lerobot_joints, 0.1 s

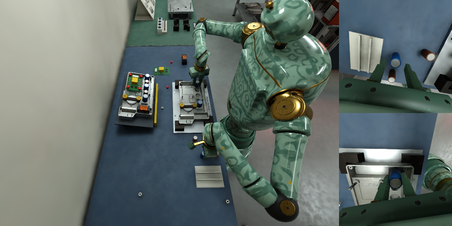R joints 84 47 -87 135 -138 111 127, 335 -160 69, -1 0 -100, -97 -25 1, 28. L joints 46 69 -45 136 117 -122 -79, 342 296 72, 0 0 -100, 0 -100 0, 46. Torso joints 307. Base. Camera 504 557 819, 1 -55 -84, -100 0 -1
{"right_j1.pos": 83.6, "right_j2.pos": 46.5, "right_j3.pos": -87.5, "right_j4.pos": 135.2, "right_j5.pos": -138.4, "right_j6.pos": 111.2, "right_j7.pos": 127.4, "right_grip.pos": 26, "left_j1.pos": 46.3, "left_j2.pos": 69.2, "left_j3.pos": -44.7, "left_j4.pos": 135.8, "left_j5.pos": 117.1, "left_j6.pos": -121.7, "left_j7.pos": -79.4, "left_grip.pos": 42, "t1.pos": 307.2, "forward.pos": 0.0, "left.pos": 0.0, "turn_left.pos": 0.0}

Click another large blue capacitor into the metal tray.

{"right_j1.pos": 83.5, "right_j2.pos": 46.6, "right_j3.pos": -87.4, "right_j4.pos": 135.1, "right_j5.pos": -138.4, "right_j6.pos": 111.1, "right_j7.pos": 127.3, "right_grip.pos": 17, "left_j1.pos": 41.8, "left_j2.pos": 68.3, "left_j3.pos": -44.6, "left_j4.pos": 134.6, "left_j5.pos": 110.9, "left_j6.pos": -118.5, "left_j7.pos": -82.4, "left_grip.pos": 42, "t1.pos": 307.2, "forward.pos": -0.1, "left.pos": 0.0, "turn_left.pos": 0.0}
